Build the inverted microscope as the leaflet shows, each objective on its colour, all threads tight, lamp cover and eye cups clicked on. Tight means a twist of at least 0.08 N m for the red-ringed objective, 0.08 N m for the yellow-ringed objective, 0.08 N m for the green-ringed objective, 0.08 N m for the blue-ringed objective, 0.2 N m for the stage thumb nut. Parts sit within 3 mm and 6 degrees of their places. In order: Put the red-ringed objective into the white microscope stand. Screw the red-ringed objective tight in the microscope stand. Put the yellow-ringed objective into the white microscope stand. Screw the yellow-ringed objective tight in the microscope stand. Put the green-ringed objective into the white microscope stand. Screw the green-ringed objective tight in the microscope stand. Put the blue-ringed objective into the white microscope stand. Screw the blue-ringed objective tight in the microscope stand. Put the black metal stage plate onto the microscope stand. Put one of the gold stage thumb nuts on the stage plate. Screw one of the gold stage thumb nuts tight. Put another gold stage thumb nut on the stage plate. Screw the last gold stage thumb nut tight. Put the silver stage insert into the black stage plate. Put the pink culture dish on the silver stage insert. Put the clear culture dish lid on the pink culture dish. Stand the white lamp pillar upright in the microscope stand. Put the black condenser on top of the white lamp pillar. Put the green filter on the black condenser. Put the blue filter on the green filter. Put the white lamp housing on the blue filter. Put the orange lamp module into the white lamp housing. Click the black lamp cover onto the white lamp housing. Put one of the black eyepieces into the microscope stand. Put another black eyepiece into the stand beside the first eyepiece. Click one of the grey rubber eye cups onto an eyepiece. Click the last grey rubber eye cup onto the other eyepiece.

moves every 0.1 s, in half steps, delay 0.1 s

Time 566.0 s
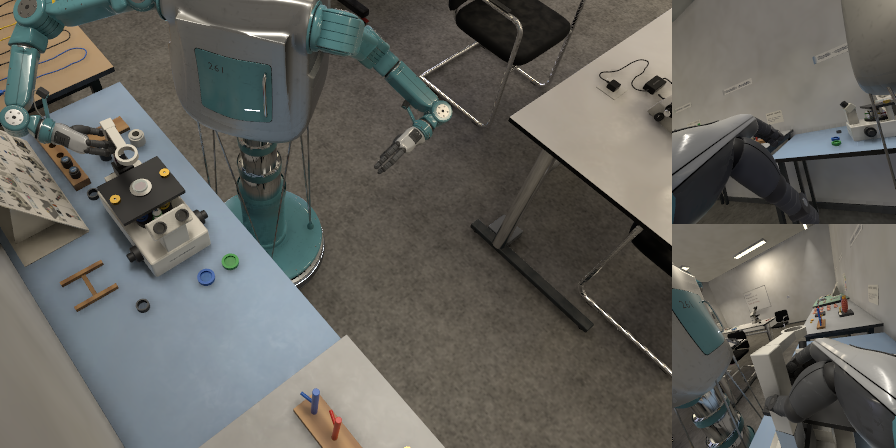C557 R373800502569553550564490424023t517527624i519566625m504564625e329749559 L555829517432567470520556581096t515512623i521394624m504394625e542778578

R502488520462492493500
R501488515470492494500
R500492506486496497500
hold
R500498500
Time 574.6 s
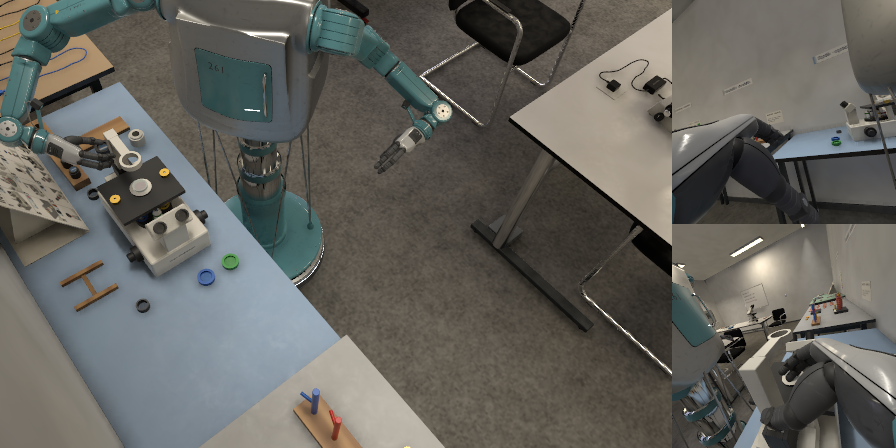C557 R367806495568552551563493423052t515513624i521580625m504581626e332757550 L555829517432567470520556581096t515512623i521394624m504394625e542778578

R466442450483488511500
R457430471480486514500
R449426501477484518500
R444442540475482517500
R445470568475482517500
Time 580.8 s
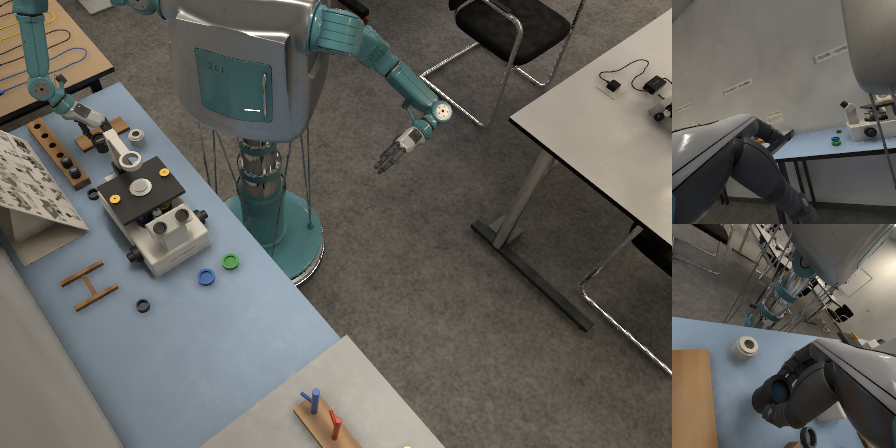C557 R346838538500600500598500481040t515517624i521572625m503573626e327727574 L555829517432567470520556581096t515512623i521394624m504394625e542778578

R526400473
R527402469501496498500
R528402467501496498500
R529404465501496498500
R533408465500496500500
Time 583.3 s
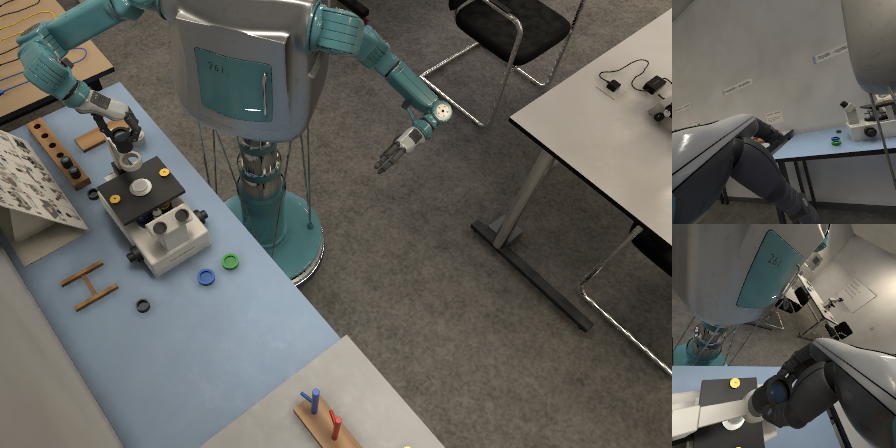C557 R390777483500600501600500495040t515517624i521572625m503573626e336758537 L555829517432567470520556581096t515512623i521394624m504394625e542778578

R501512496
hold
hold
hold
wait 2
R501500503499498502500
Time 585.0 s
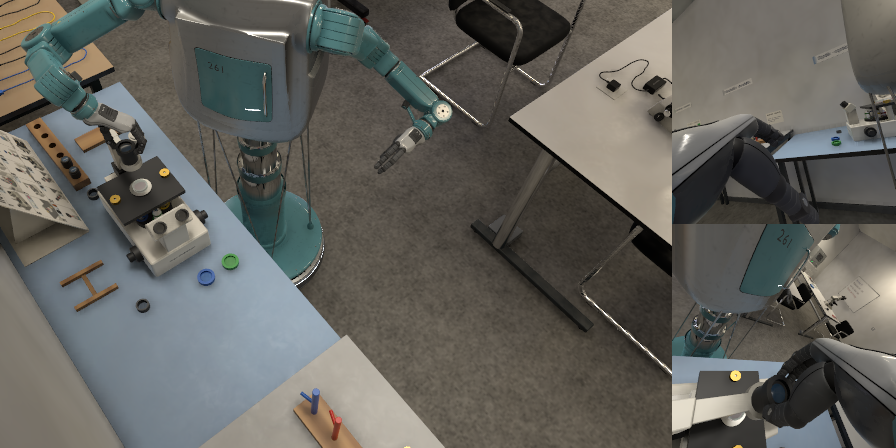C557 R391784482498600497600502495040t515517624i521572625m503573626e336760539 L555829517432567470520556581096t515512623i521394624m504394625e542778578

R500510500
R500510500
R500510500
R500510500
R500510500
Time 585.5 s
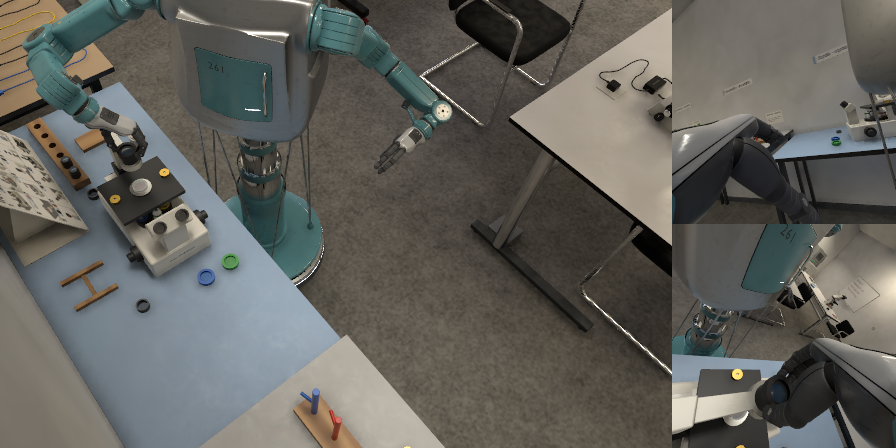C557 R391787482498600497600502495040t515517624i521572625m503573626e336761540 L555829517432567470520556581096t515512623i521394624m504394625e542778578

R501510498
R501510498
R500510500
R500512500
R500512500t500520496m501492497
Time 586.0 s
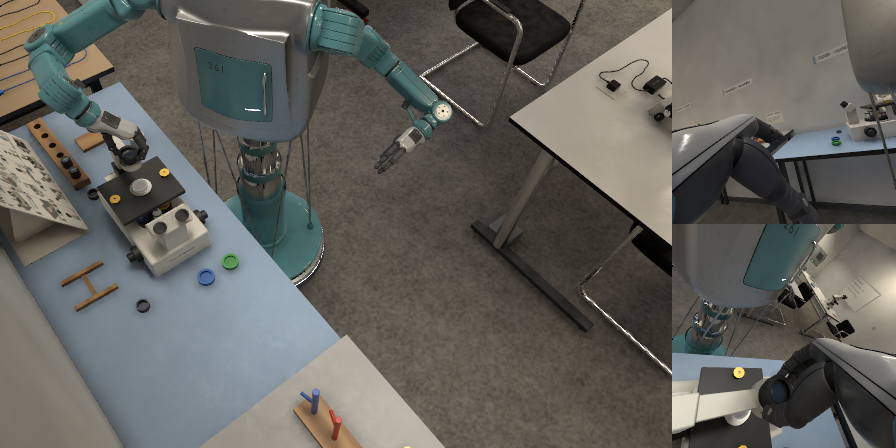C557 R391790482498600497600502495040t515517624i521572625m503573626e336762541 L555829517432567470520556581096t515512623i521394624m504394625e542778578

R500510500
R500508500
R500506500
R500504500
hold
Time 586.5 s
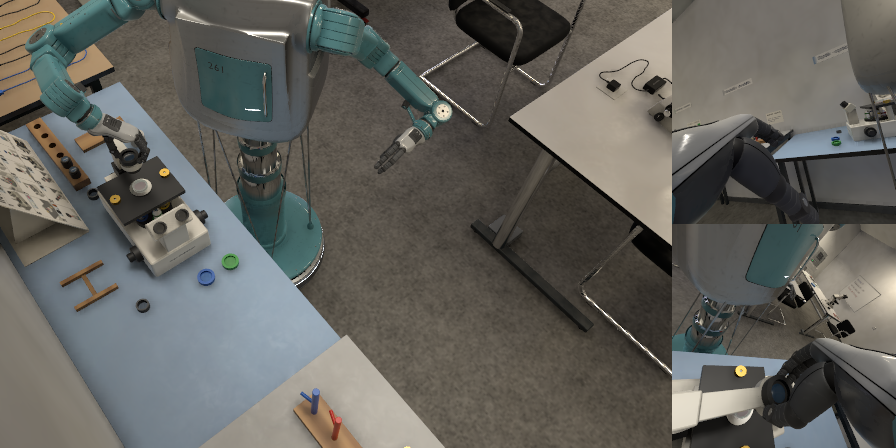C557 R391792482498600497600502495040t514517624i521572625m504573625e337763541 L555829517432567470520556581096t515512623i521394624m504394625e542778578

hold
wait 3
R500502500t500511499i500494499m501495499
Rt500501500i500499500m500499500
Rt500499500i500501500m500501500
Rt500499500i500502500m500502500
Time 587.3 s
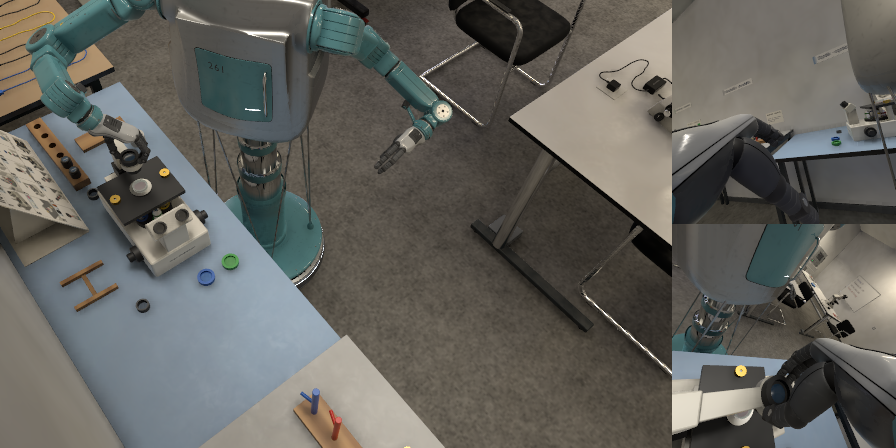C557 R391792482498600497600502495043t514515625i521573625m504573626e337763542 L555829517432567470520556581096t515512623i521394624m504394625e542778578

Rt500499500i500502500m500502500
Rt500498500i500503500m500503500
Rt500493500i500509500m500509500
Rt501493500i500510500m500510500
Rt501495500
hold
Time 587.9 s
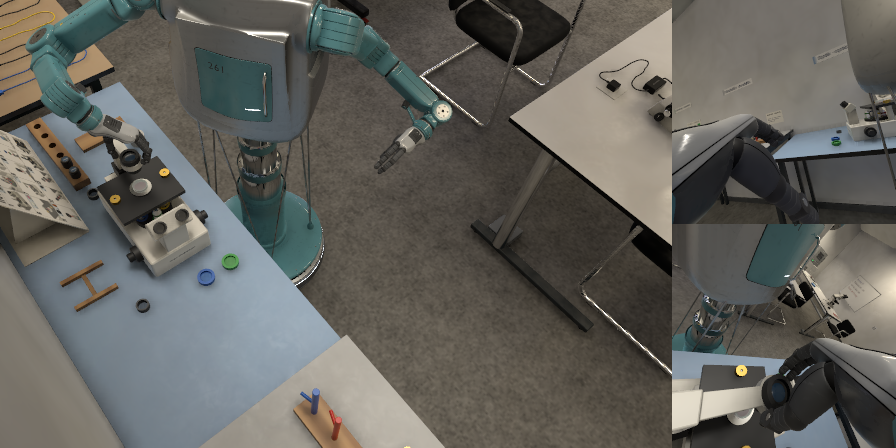C557 R391792482498600497600502495060t515508625i521584625m504584626e337763542 L555829517432567470520556581096t515512623i521394624m504394625e542778578

hold
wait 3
R498484499
R499468497500502500500
R501454496500506500500
R506442494500512500500
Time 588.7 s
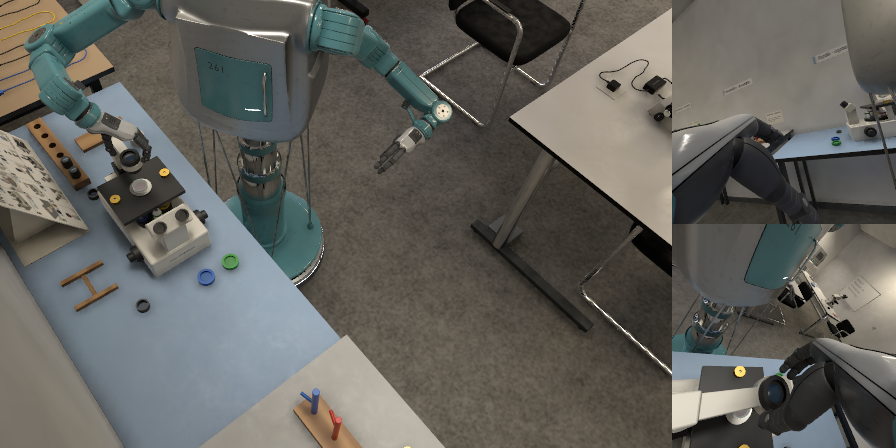C557 R391788481498600497600502494062t515508625i521585625m504585626e336761540 L555829517432567470520556581096t515512623i521394624m504394625e542778578

R518426489500520500500
R533412484501526498500
R548408478501532498500
R559414476501534498500
R569420477501536498500
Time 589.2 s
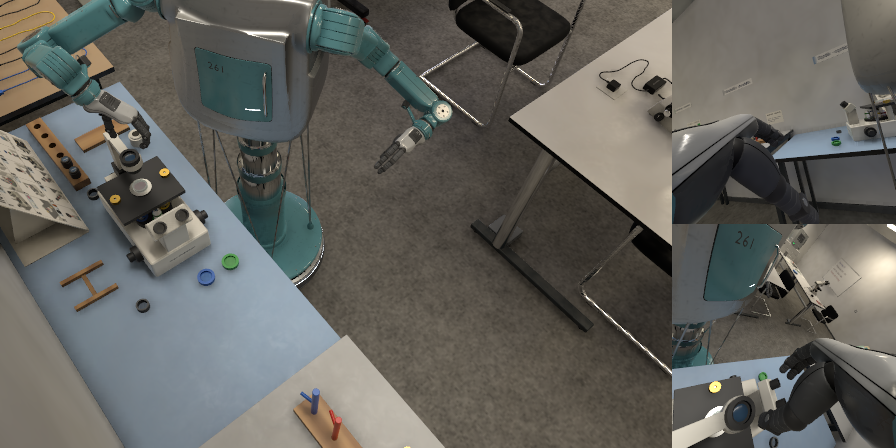C557 R399767477498600498596502472062t515508625i521585625m504585626e338755527 L555829517432567470520556581096t515512623i521394624m504394625e542778578

R575426477501536498500
R584434478501538498500
R590444478499538497500
R595462482499538497500
R599480483501538498500
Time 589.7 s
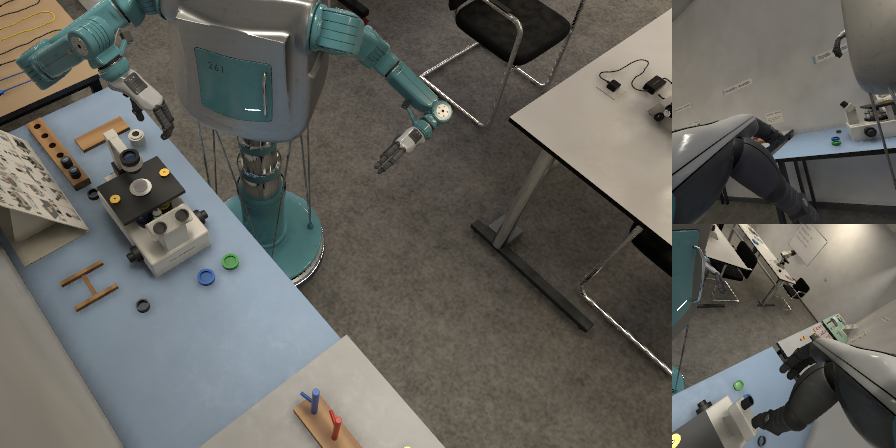C557 R421749471498600498581501442062t515508625i521585625m504585626e351744504 L555829517433567470520556581096t515512623i521394624m504394625e542778578

R599502481501538498500
R596524478499538497500
R582548475499538497500
R566566474499538497500
R551582475499538497500
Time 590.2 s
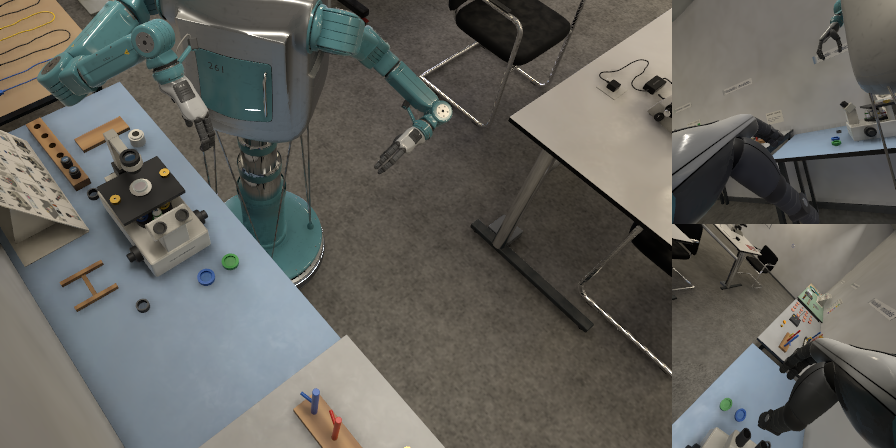C557 R445755465498600499556501417062t515508625i521585625m504586626e370743491 L555830517433567470520556581096t515512623i521394624m504394625e542778578

R539590478501538498500e530520491
R530600481501538498500e517502493
R521606482498538499500e520518498
R515610482498538499500e526546505
R512612483501538498500e530560510
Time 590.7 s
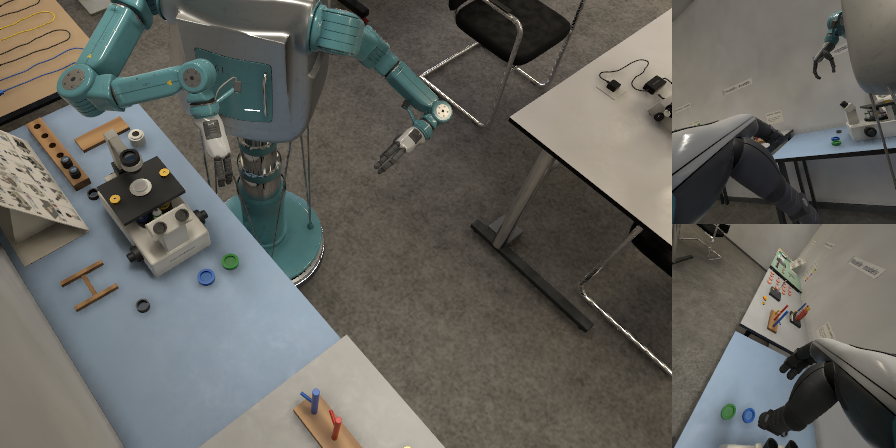C557 R454777460499600499528500404062t515508625i521585625m504586626e376747490 L555829517433567470520556581096t515512623i521394624m504394625e542778578

R506612483501538498500e529562514
R501610484501536498500e528560518
R497610484500534500500e528558522
R497610484500534500500
R495610484498532499500
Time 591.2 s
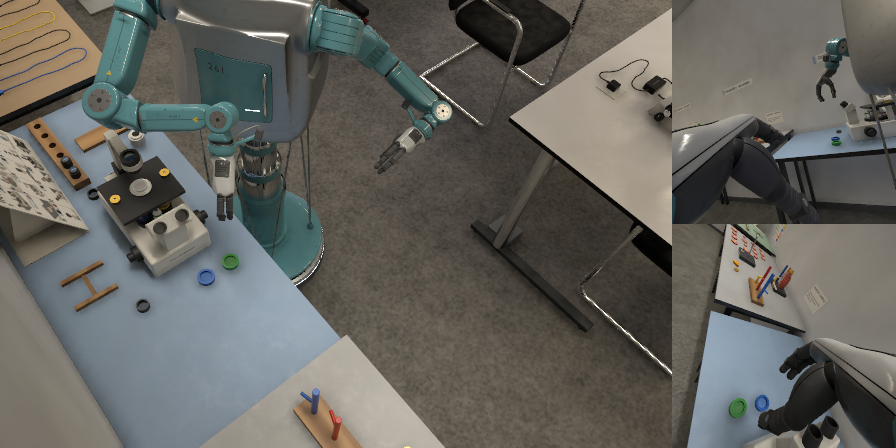C557 R455809455500600500491500400062t515508625i521585625m504586626e386765495 L555829517433567470520556581096t515512623i521394624m504394625e542778578

R491610482499528497500
R491610482501518498500
R491610484500510500500
R491596489
R491578490
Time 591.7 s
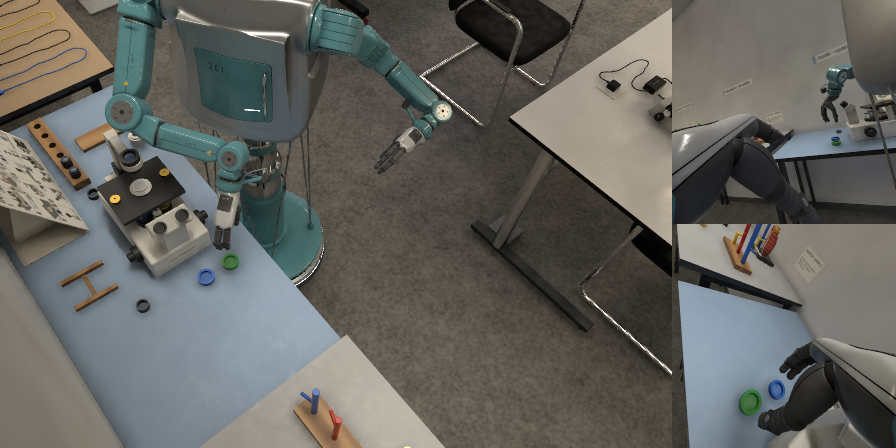C557 R453837451500600500473500404062t515508625i521585625m504586626e393777502 L555829517433567470520556581096t515512623i521394624m504394625e542778578

R492558491
R496538494e507506504
R499518497
hold
hold
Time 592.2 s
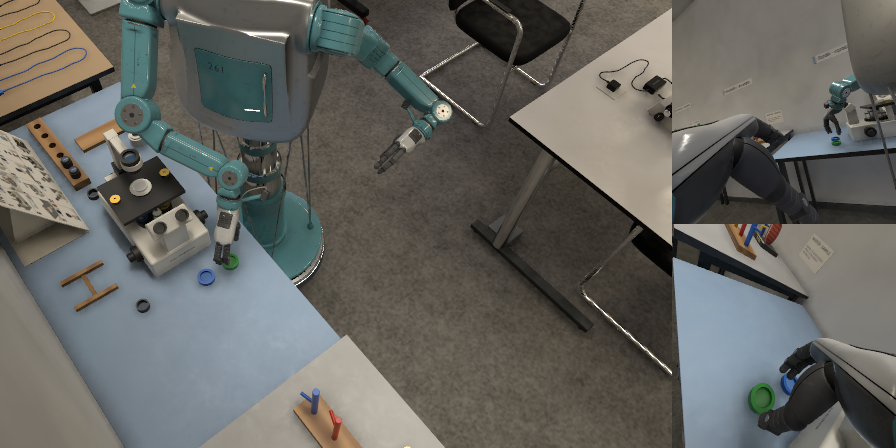C557 R452848449500600500473500404062t515508625i521585625m504586626e395779503 L555829517432567470520556581096t515512623i521394624m504394625e542778578

hold
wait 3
R498520495t500498500i500502500m500502500
R495540490
R497544490e521522520
R498538495e518520521
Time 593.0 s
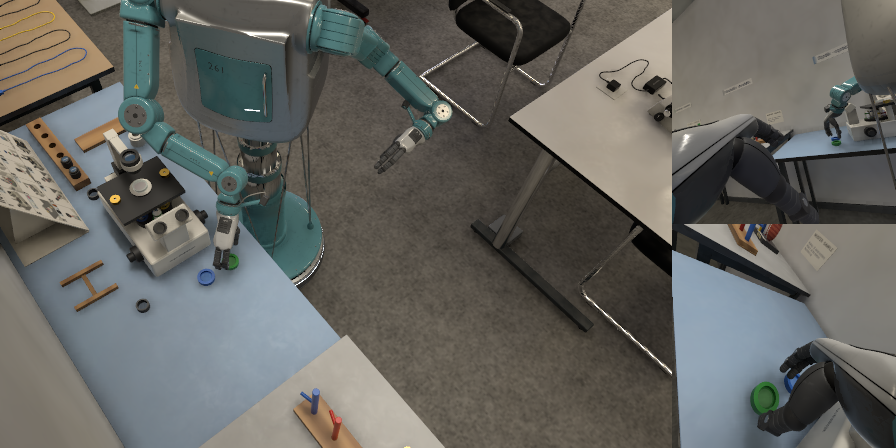C557 R452855447500600500473500404065t515506625i521587625m504587626e398781505 L555829517432567470520556581096t515512623i521394624m504394625e542778578

R496534499
R498530499
R499524502
R499516502
R500510500
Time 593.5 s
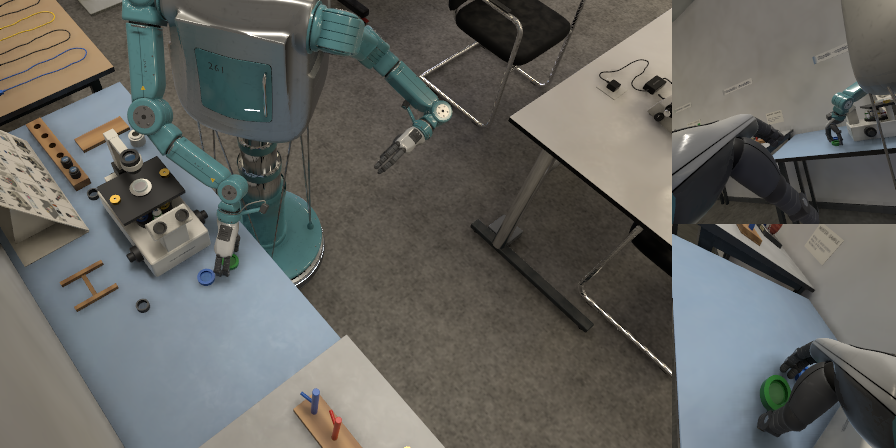C557 R451862447500600500473500404066t515506625i521587625m504587626e401784508 L555829517432567470520556581096t515512623i521394624m504394625e542778578

R500504500
hold
hold
Rt500504500i500495500m500495500
R502498501
Rt500504500i500495500m500495500
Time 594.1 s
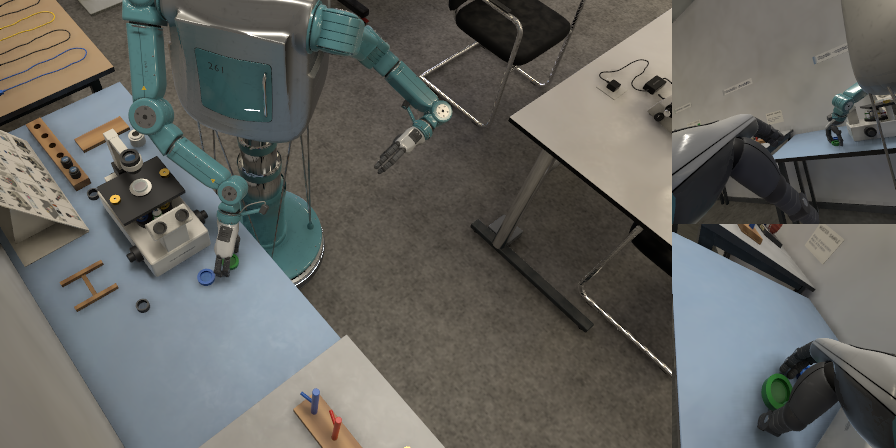C557 R451862448500600500473500404060t515509625i521583625m504584626e402784508 L555829517432567470520556581096t515512623i521394624m504394625e542778578

Rt500504500i500495500m500495500
Rt500504500i500495500m500495500
Ri500495500m500495500
Rt500504500i500495500m500494500
Rt500504500i500495500m500494500
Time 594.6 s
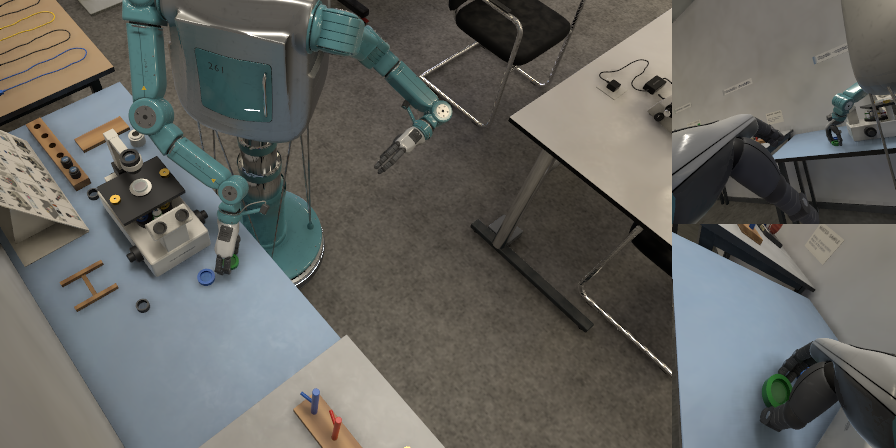C557 R451862448500600500473500404049t515513625i521577625m504578626e402784508 L555829517432567470520556581096t515512623i521394624m504394625e542778578

Rt500504500i500495500m500494500
Rt500504500i500495500m500494500
Rt500501500i500499500m500499500
Rt500507499i500497499m500499499
Rt500512498i499495498m500498498
Rt501515497i499492498m500496498
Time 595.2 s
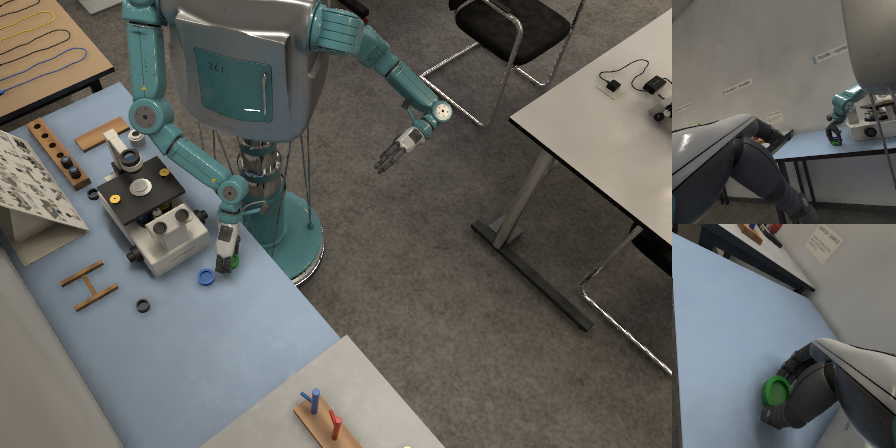C557 R451862448500600500473500404042t515516625i521573625m504573626e402784508 L555829517432567470520556581096t515512623i521394624m504394625e542778578

Rt501513498m501495499
Rt501513498i500491499m501493499
hold
R500498500t500513498
R500484500
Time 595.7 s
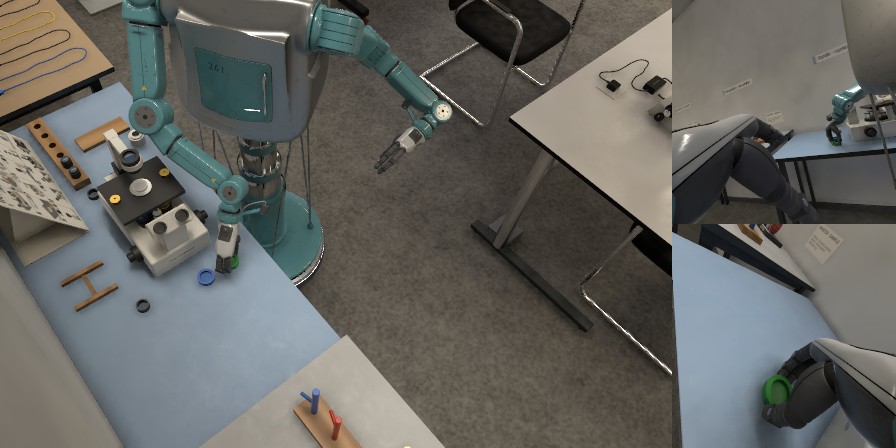C557 R451862448500600500473500404040t516517624i521572625m504573626e402784508 L555829517432567470520556581096t515512623i521394624m504394625e542778578

R502464501500498500500
R502440501500490500500
R502422501500482500500e451474477
R500406500502476501500e445464470
R501394498502470501500e445458469
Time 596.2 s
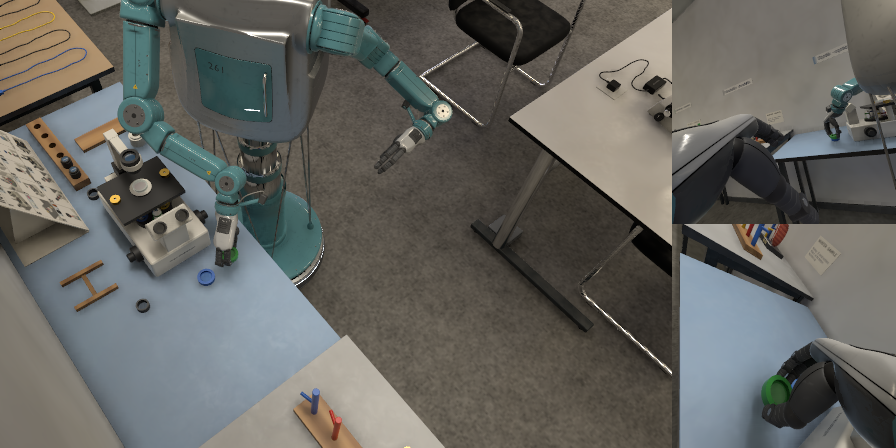C557 R452848448500600500482500402040t515517624i521572625m504572626e391779504 L555829517432567470520556581096t515512623i521394624m504394625e542778578

R501388496502466501500e447452469
R501388496500466500500e451446471
R499390497500464500500e452442473
R494390500502464501500e453440477
R489392502502462501500e453438482
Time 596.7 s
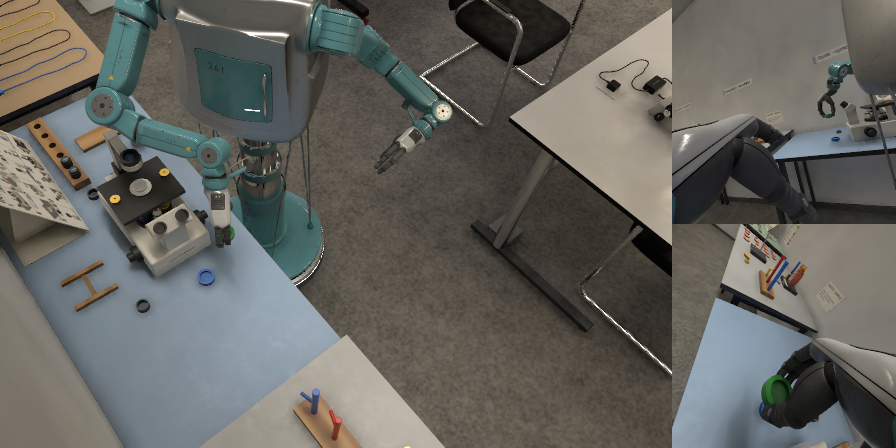C557 R452822447500600499509499400040t515517624i521572625m504572626e380768498 L555829517432567470520556581096t515512623i521394624m504394625e542778578

R485394506500462500500e452436486
R482398509500462500500
R478402514502462501500
R468406521502462501500
R456412529500462500500
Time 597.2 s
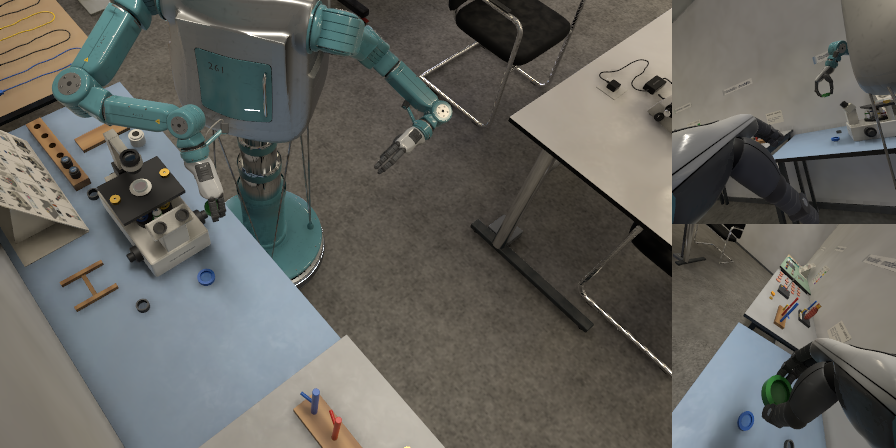C557 R447792450499600499546500411040t515517624i521572625m504572626e364749496 L555829517432567470520556581096t515512623i521394624m504394625e542778578

R442424539500462500500
R431438546502462501500
R419458551502464501500
R409478556503464499500
R404496558503464499500
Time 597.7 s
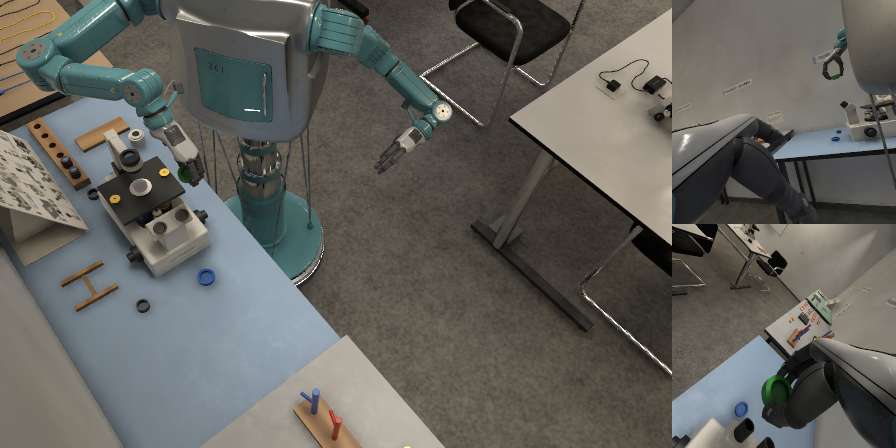C557 R429775462499600498573500432040t515517624i521572625m504572626e344740511 L555829517432567470520556581096t515512623i521394624m504394625e542778578

R405504556502464501500
R406516552502466501500e444488597
R405526548502468501500
R409534543502472501500
R415540539502476501500
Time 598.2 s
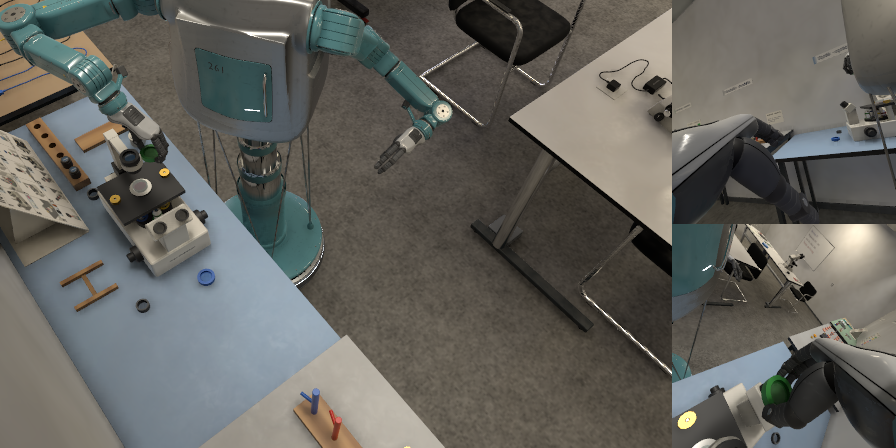C557 R404779476499600498591500458040t515517624i521572625m504572626e330738536 L555829517432567470520556581096t515512623i521394624m504394625e542778578

R431538529502484501500
R449532519
R474518508
R491506501
hold
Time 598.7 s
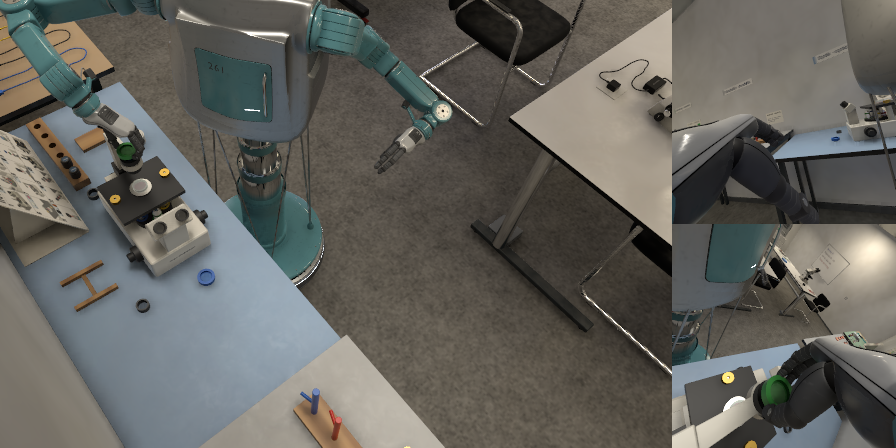C557 R391786482499600499594500466040t515517624i521572625m504572626e327738546 L555829517432567470520556581096t515512623i521394624m504394625e542778578

hold
hold
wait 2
R500502500501500498500
R504506499499500496500
R504506499499500496500
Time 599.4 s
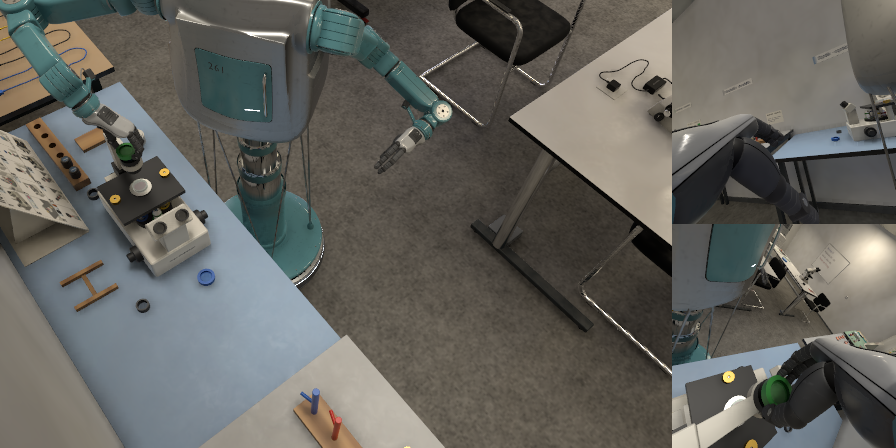C557 R391786482500600499594500466040t515517624i521572625m504572626e327738546 L555829517432567470520556581096t515512623i521394624m504394625e542778578

R502506501
R500506500
R500506500t501513498
R500506500
R500506500
